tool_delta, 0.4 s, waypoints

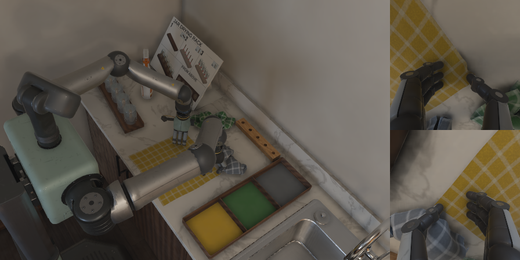R 178 1397 950, 1 100 0, -99 1 15, 45, tips 0 -32 145, 23 30 147, 0 31 146, -23 30 146. L 40 1397 1130, -1 100 0, 16 0 99, 44, tips 0 32 145, 23 -30 147, 0 -30 147, -23 -30 147. Base. Camera 2320, 6 76 64, 100 -8 0

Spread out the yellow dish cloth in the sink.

R500500501500500500497t500503500i500497500m500497500r500497500 L500500501501500500496t500497500i500504500m500504500r500503500 B500500500
